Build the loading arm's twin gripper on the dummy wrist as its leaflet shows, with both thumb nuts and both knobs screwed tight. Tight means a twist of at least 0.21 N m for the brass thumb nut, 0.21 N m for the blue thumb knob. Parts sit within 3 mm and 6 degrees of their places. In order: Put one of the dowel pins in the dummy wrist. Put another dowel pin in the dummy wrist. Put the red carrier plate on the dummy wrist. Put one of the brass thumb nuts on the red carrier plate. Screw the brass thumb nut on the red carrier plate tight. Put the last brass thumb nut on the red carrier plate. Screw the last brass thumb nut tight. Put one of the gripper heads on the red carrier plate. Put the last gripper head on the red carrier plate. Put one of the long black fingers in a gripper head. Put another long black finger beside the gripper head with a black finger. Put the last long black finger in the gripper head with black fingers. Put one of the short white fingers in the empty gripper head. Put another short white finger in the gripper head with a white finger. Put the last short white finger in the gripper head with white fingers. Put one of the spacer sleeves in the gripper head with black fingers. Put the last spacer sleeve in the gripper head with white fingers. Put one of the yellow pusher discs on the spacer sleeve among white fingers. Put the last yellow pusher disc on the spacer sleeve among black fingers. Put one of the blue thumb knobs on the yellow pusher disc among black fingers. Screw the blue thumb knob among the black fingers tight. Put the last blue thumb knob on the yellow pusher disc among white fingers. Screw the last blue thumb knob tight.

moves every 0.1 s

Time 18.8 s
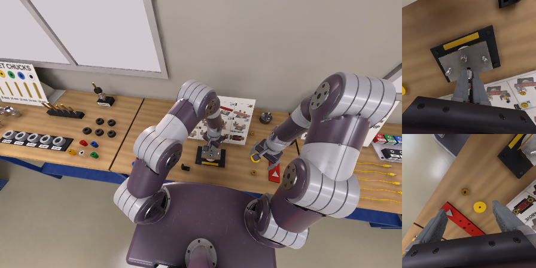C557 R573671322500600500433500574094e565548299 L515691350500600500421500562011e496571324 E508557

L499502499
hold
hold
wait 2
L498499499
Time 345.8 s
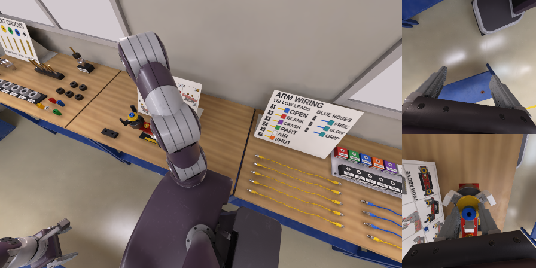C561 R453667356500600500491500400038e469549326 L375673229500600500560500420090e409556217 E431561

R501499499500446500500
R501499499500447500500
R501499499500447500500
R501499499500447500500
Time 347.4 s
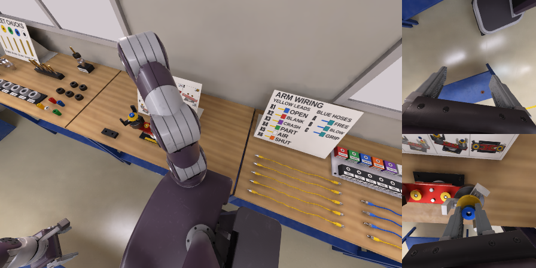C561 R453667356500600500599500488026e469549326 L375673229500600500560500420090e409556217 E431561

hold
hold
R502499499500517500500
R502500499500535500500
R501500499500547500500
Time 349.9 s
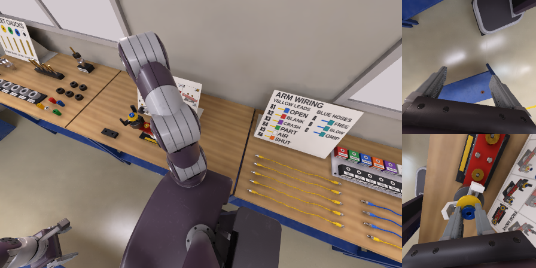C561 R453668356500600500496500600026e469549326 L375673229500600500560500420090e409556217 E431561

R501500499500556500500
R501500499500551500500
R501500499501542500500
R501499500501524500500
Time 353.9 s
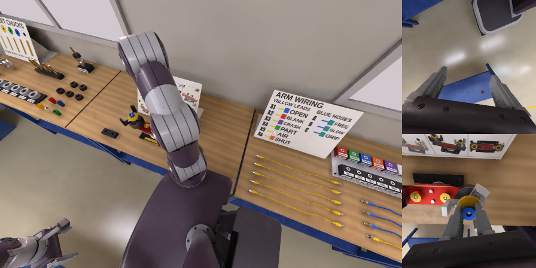C561 R453668356500600500599500487026e469549326 L375673229500600500560500420090e409556217 E431561

hold
hold
hold
R501500499500517500500
R501500499500535500500
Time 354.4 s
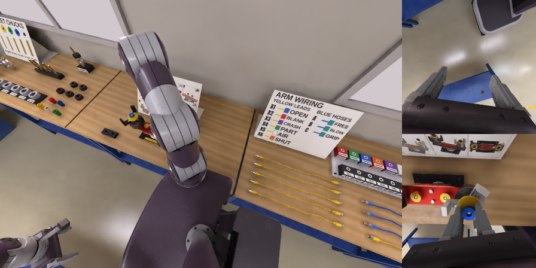C561 R453668356500600500598500479026e469549326 L375673229500600500560500420090e409556217 E431561

R501500499501547500500
R500500499501554500500
R500500499500558500500
R500500499500557501500
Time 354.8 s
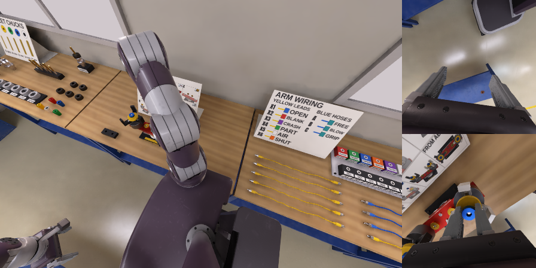C561 R453668356501600500555500416026e468549326 L375673229500600500560500420090e409556217 E431561

R500500499501557500500
R500500499500557500500
R500500500501558501500
R501500500501557500500
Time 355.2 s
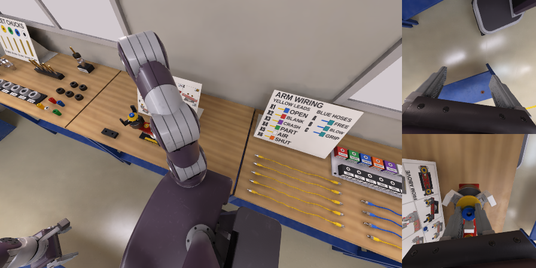C561 R453668356500600500472500404026e469549326 L375673229500600500560500420090e409556217 E431561

R500500500501558500500
R500500500501558500500
R501500500501558500500
R501500500501558500500
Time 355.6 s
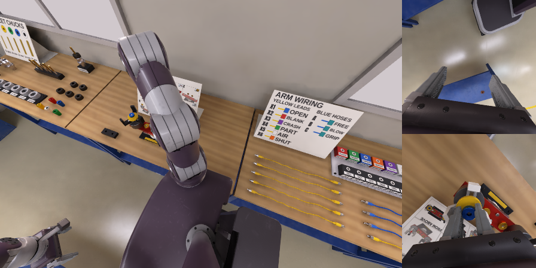C561 R453668356500600500409500460026e468549326 L375673229500600500560500420090e409556217 E431561

R501500500501557500500
R501500500501557500500
R501499500501557500500
R501499500501558500500
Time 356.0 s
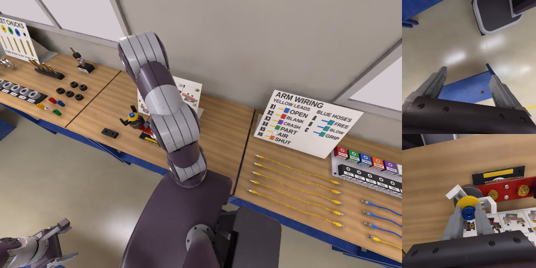C561 R453668356500600500410500543026e469549326 L375673229500600500560500420090e409556217 E431561

R501499500500557500500
R502499500501558500500
R502499500501558500500
R502499499501557500500
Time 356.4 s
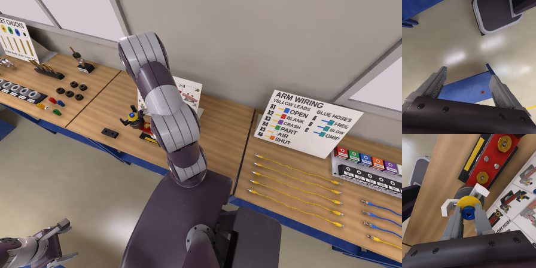C561 R453668356500600500475500597026e469549326 L375673229500600500560500420090e410556217 E431561

R502499499501557500500
R502499499500556500500
R502500499500551500500
R502499499501542499500
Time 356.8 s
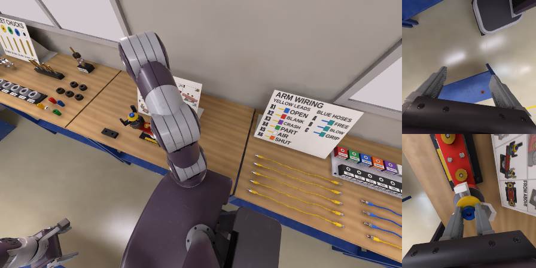C561 R453668356500600500554500584026e469549326 L375673229500600500560500420090e410556217 E431561

R502499499501524499500
hold
R502499499500501500500
hold
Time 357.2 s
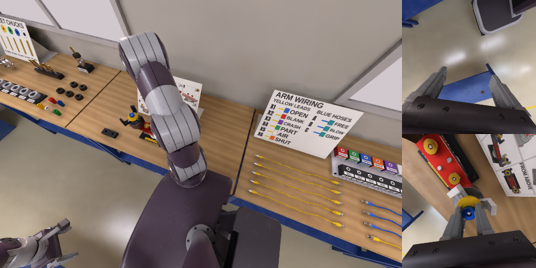C561 R453668356500600500571500571026e469549326 L375673229500600500560500420090e410556217 E431561

hold
R502499499501499499514
R502499499500499499512
hold
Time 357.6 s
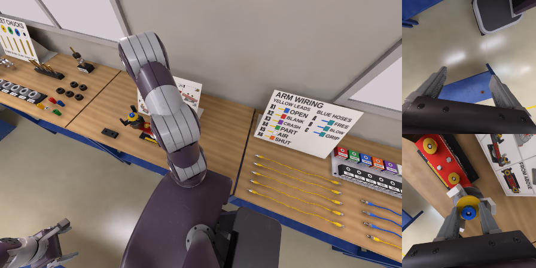C561 R453668356500600500571500571039e469549326 L375673229500600500560500420090e409556217 E431561

hold
R500500499501497500500
R500500499501483500500
R501499499500467500500
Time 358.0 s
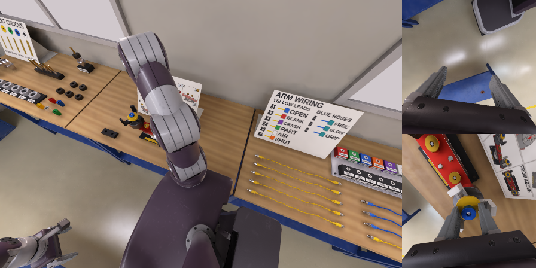C561 R453668356501600501563499578038e469550326 L375673229500600500560500420090e409556217 E431561

R501498499499454500500
R501499499500446500500
R500499499500443500500
R500499499500442500500
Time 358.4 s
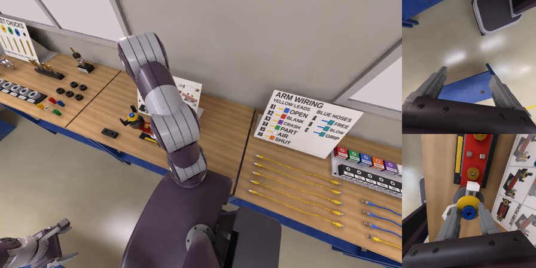C561 R453668356501600501492500600038e468549326 L375673229500600500560500420090e409556217 E431561

R500499499499442500500
R501499499499443500500
R501499499500442500500
R501500499500442500500
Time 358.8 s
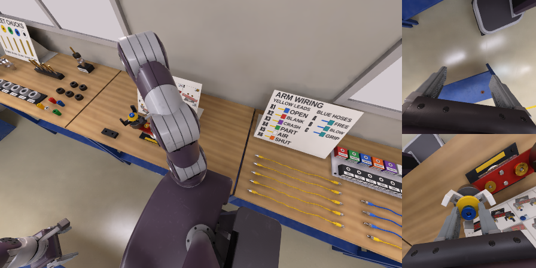C561 R453668356500600500418500557038e469549326 L375673229500600500560500420090e409556217 E431561

R501499499500443500500
R501499499500443500500
R501499499500443500500
R501499499500442500500
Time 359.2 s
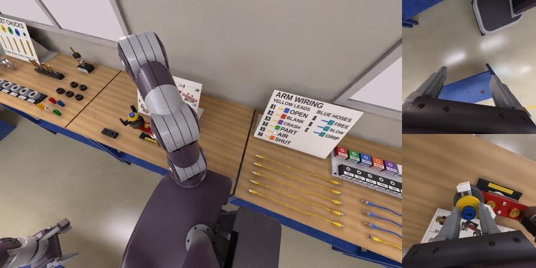C561 R453668356500600501403500475038e469549326 L375673229500600500560500420090e409556217 E431561

R501499499500443499500
R501499499500442499500e501501499
R501499499500442500500
R501499499500443500500
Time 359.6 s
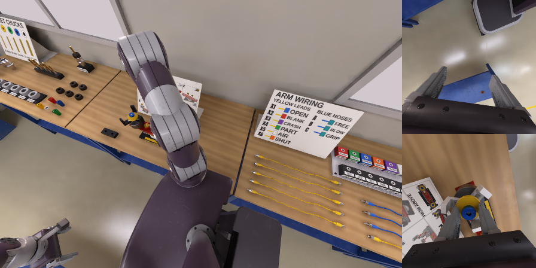C561 R453667356500600500456500410038e469549326 L375672229500600500560500420090e410555217 E431561

R501499499500442500500
R501499499500442499500
R501499499500443499500
R501499499500443500500
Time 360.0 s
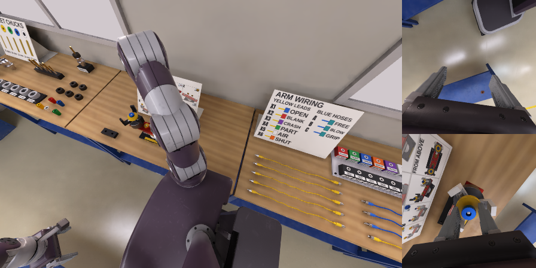C561 R453667355501600500540500408038e469549326 L375672229500600500560500420090e409555217 E431561

R501499499500442500500
R501499500500444500500
R501500499500449500500
R501500499500459500462
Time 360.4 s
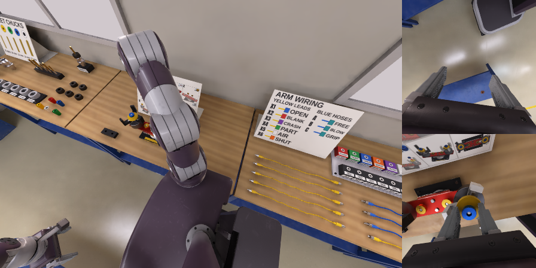C561 R453667356500600500594500467038e469549326 L375672229500600500560500420090e409555217 E431561

R501499499500476500500
R501499499500492500500
hold
hold
hold
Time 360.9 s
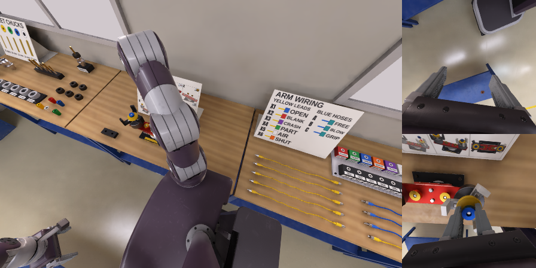C561 R453668356501600500599500488026e468549326 L375672229500600500560500420090e409555217 E431561

R501499499500517500500
R501499499500535500500
R501499499500547500500
R501499499500554500500
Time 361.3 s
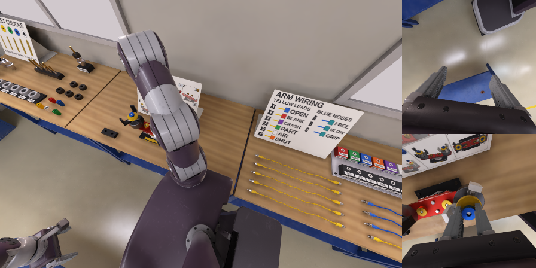C561 R453668356501600500584500446026e469549326 L375672229500600500560500420090e410555217 E431561

R501499499500556500500
R501499499501558500500
R501499499501558500500
R501499499500557500500
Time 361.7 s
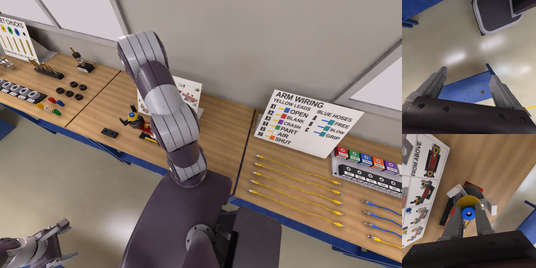C561 R453668356501600500515500401026e469549326 L375672229500600500560500420090e410555217 E431561

R501499499500557500500
R501499499501557500500
R501499499501557500500
R501499499501558500500
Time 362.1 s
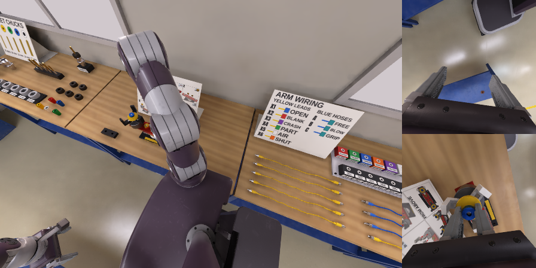C561 R453668356500600500435500424026e469549326 L375672229500600500560500420090e410555217 E431561

R501499499501559500500
R501499499501558500500
R501499499500558500500
R501499499500558500500
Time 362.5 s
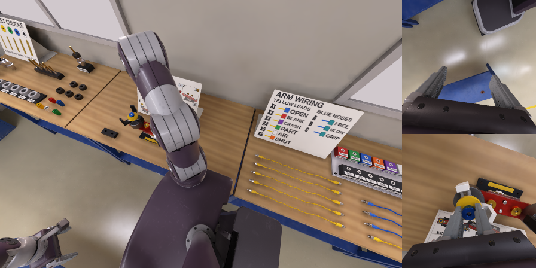C561 R453668356500600500400500501026e469549326 L375672229500600500560500420090e410555217 E431561

R501499499500557500500
R501499499501558500500
R501499499501558499500
R501499499500557499500
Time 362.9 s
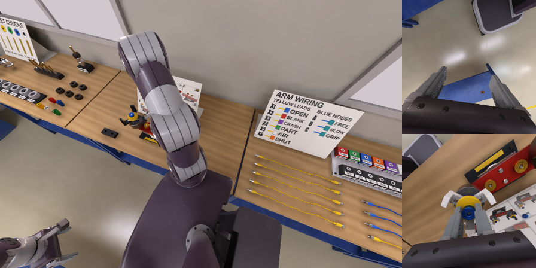C561 R453668356500600500436500577026e469549326 L375672229500600500560500420090e409555217 E431561

R501499499500558500500
R501499499500558500500
R500499499500558500500
R500499499500556500500
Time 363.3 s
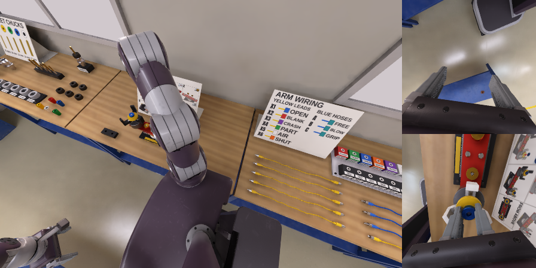C561 R453668356500600500517500599026e469549326 L375672229500600500560500420090e409555217 E431561

R500499499501551500500
R501499499501542500500
R501499500500525500500
hold
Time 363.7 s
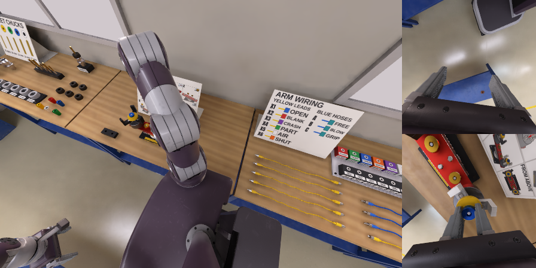C561 R453668356500600500570500572026e469549326 L375672229500600500560500420090e410555217 E431561

hold
R501499499501500500515
R501499499501500500511
hold
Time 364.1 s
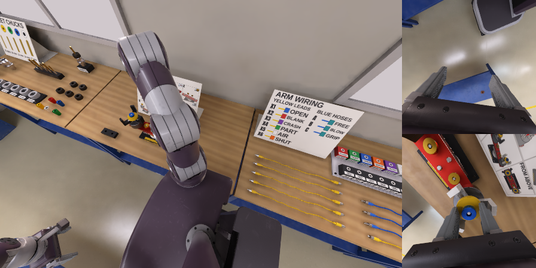C561 R453668356500600501570499571041e469549326 L375672229500600500560500420090e409555217 E431561

hold
R501499499500497500500
R501499499500483500500
R501499499500467500500
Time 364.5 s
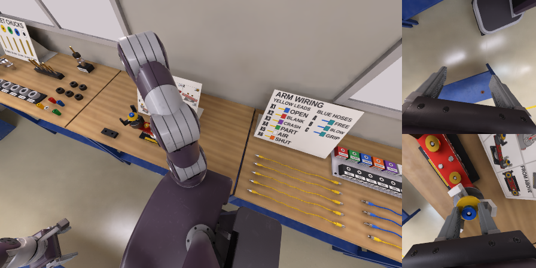C561 R453668356500600501562499578037e469549326 L375672229500600500560500420090e410555217 E431561

R501499499500454500500
R501499499499446500500
R501499499499443500500
R500499499500442500500
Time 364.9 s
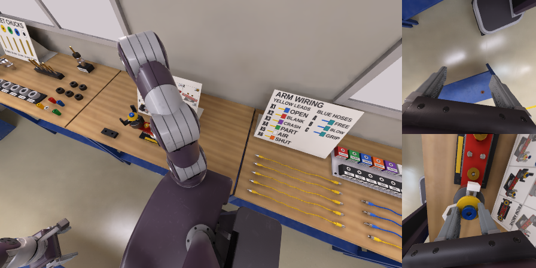C561 R453668356500600500491500600037e469549326 L375672229500600500560500420090e410555217 E431561

R501499499500442500500
R501499499500442500500
R501499499500442500500
R501499499500442500500
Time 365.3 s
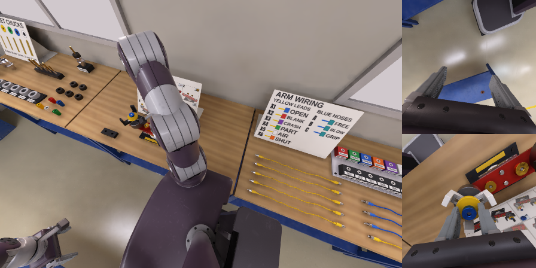C561 R453668356500600500419500558037e469549326 L375672229500600500560500420090e410555217 E431561

R501499499500442500500
R501499499500443500500
R501499499500442499500
R501499499500442499500
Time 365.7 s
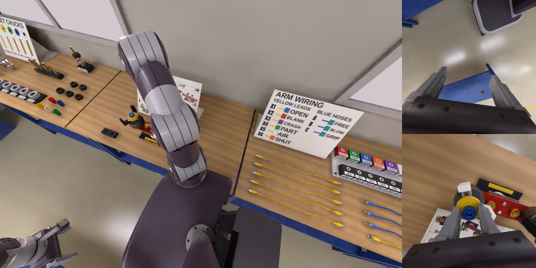C561 R453668356500600501403501475037e468549326 L375672229500600500560500420090e409555217 E431561

R500499499499443500500
R501499499499442500500
R501499499500443500500
R501499499500443500500
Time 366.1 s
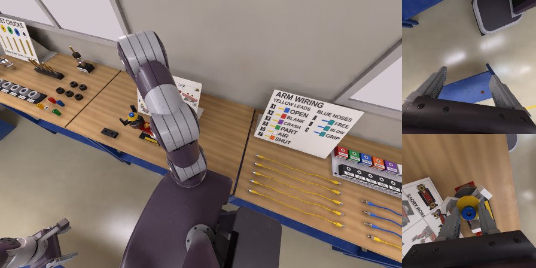C561 R453668356500600500457500410037e468549326 L375672229500600500560500420090e410555217 E431561

R501499499500443500500
R501499499500442500500
R501499499500442500500
R501499499500443500500
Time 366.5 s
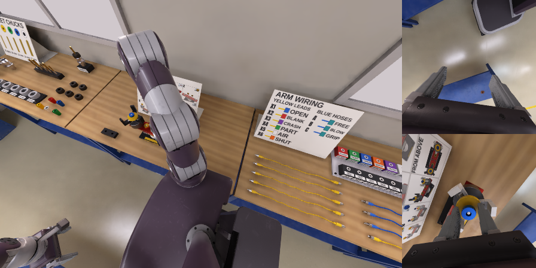C561 R453668356500600500540500409037e468549326 L375672229500600500560500420090e409555217 E431561

R501499499500442500500
R501499499500444500500
R501499499500449500500
R501499499500459500462
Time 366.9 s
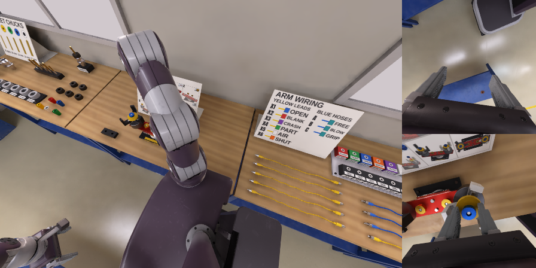C561 R453668356501600500595499467037e468549327 L375672229500600500560500420090e409555217 E431561

R501499499501476500500
hold
R501499499500499500500
hold
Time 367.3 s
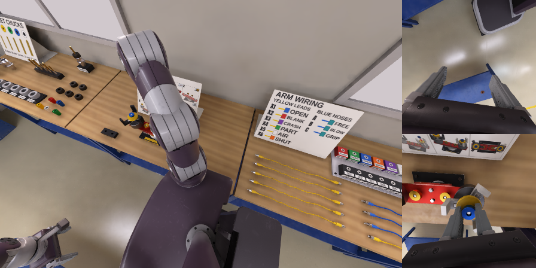C561 R453668355501600500599499489027e468549326 L375672229500600500560500420090e409555217 E431561

hold
R501500499500517500500
R501500499500535501500
R501500499500548501500
